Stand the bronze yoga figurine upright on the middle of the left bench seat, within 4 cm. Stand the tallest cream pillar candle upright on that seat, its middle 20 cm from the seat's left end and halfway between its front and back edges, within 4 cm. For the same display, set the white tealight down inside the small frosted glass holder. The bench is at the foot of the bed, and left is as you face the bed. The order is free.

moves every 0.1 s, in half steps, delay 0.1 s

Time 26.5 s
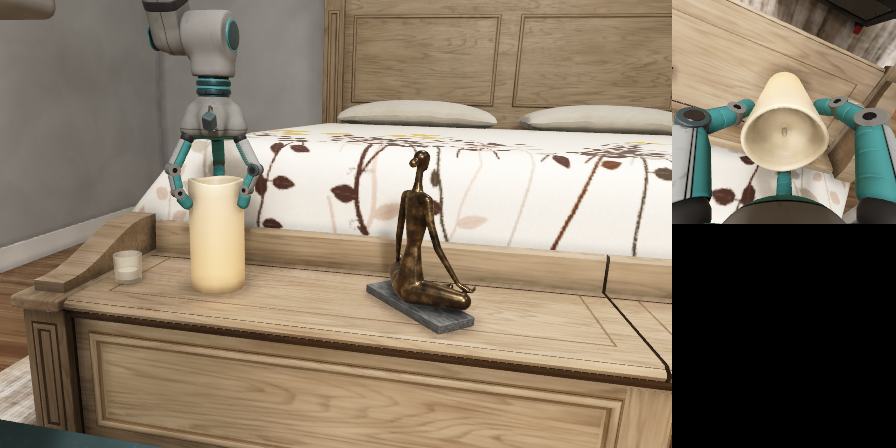C513 R446542481500600499406500535093t500445678i548528679m450529679e417383428

Rt500496500i503502500m497502500
Rt500490500i509505500m492505500
R500508498t500481500i516509500m484509500
R500486500t500486500i512507500m488506500
R502460500m494503500
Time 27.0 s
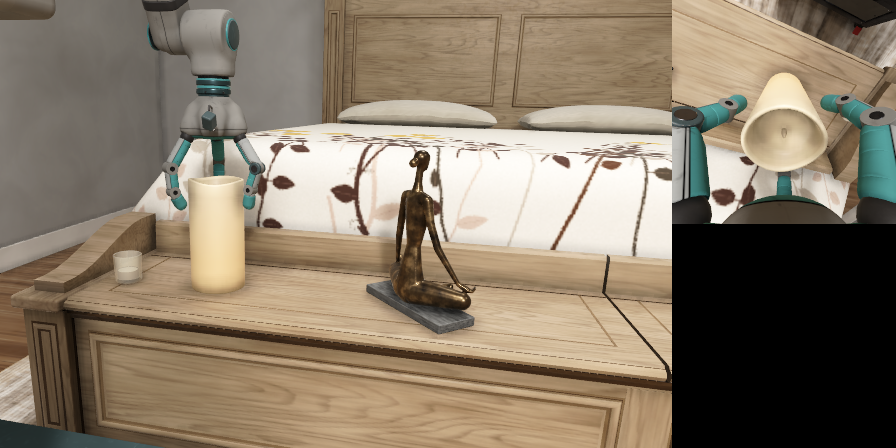C513 R446542480500600498406500535123t500429679i561535679m438537679e417383428

R510432497
R522418491t500504500i497498500m504498500
R541420486500502500500
R563434476498504500500t500505500i496498500m509495500
R580454471498506502500t500504500i496498500m504497500
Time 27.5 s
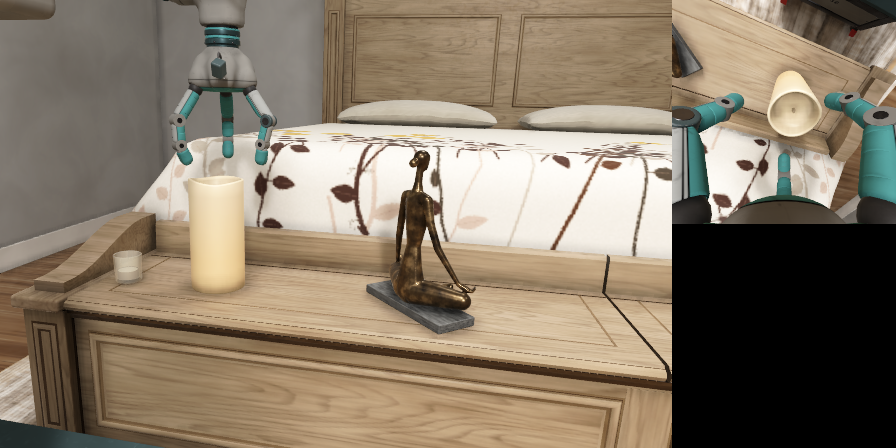C513 R452520478500600500407500536123t500429679i562536679m438536679e418368419

R592470469498506500500t500509500i491495500m508495500
R598486468498506500500t500503500i496497500m504498500
R600496470498506500500t500511499i486492498m514492498
R600502470t500508500i493496500m504497500
R601500472500504498500t500510500i496497500m504497500
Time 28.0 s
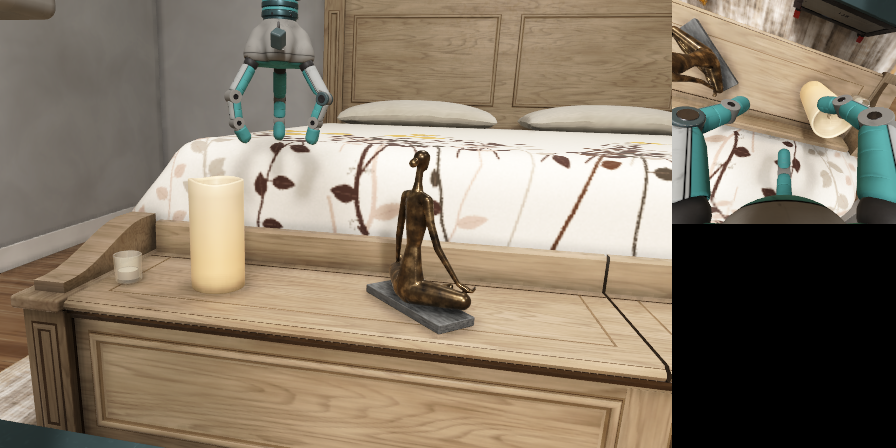C513 R478511470499600499409499541098t500440678i550529678m450529678e430364412

R603498472500506498500t500504501i497498501m503498501
R605500472500506498500t500504500i496498500
R605500476500506498500i495498499m504498499
R603502478498506498500t500512498i486492497m513493497
R603500480498504498500t500504499i495497499m505497499
